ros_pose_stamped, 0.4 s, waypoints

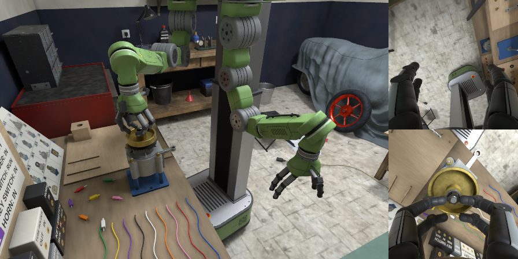R 501 175 233, 0 0 -100, -54 84 0, 20, tips 19 -18 130, 18 18 131, -18 18 130, -18 -18 130. L 114 573 70, 0 0 -100, 85 -53 0, 126, tips 18 74 147, 18 -74 147, -18 -74 147, -18 74 147. Base. Camera 693 832 645, -47 -71 -52, -83 55 -1
right_pose: {position: {x: 0.5010, y: 0.1747, z: 0.2335}, orientation: {x: 0.281, y: -0.960, z: 0.000, w: 0.002}}
right_gripper: {position: 0.0204}
right_thumb: {thumb_x: 0.0185, thumb_y: -0.0181, thumb_z: 0.1302}
right_index: {index_x: 0.0184, index_y: 0.0183, index_z: 0.1308}
right_middle: {middle_x: -0.0184, middle_y: 0.0179, middle_z: 0.1303}
right_ring: {ring_x: -0.0184, ring_y: -0.0182, ring_z: 0.1303}
left_pose: {position: {x: 0.1140, y: 0.5731, z: 0.0700}, orientation: {x: -0.873, y: -0.487, z: -0.002, w: 0.001}}
left_gripper: {position: 0.1261}
left_thumb: {thumb_x: 0.0184, thumb_y: 0.0740, thumb_z: 0.1466}
left_index: {index_x: 0.0184, index_y: -0.0741, index_z: 0.1465}
left_middle: {middle_x: -0.0184, middle_y: -0.0741, middle_z: 0.1465}
left_ring: {ring_x: -0.0184, ring_y: 0.0741, ring_z: 0.1465}
base: {forward: 0.0000, left: 0.0000, turn_left: 0.000}

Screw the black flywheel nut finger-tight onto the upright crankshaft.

right_pose: {position: {x: 0.4872, y: 0.1825, z: 0.2336}, orientation: {x: 0.666, y: -0.746, z: 0.000, w: 0.002}}
right_gripper: {position: 0.0203}
right_thumb: {thumb_x: 0.0185, thumb_y: -0.0180, thumb_z: 0.1302}
right_index: {index_x: 0.0184, index_y: 0.0181, index_z: 0.1309}
right_middle: {middle_x: -0.0184, middle_y: 0.0173, middle_z: 0.1301}
right_ring: {ring_x: -0.0184, ring_y: -0.0179, ring_z: 0.1303}
left_pose: {position: {x: 0.1142, y: 0.5730, z: 0.0699}, orientation: {x: -0.873, y: -0.487, z: -0.002, w: 0.001}}
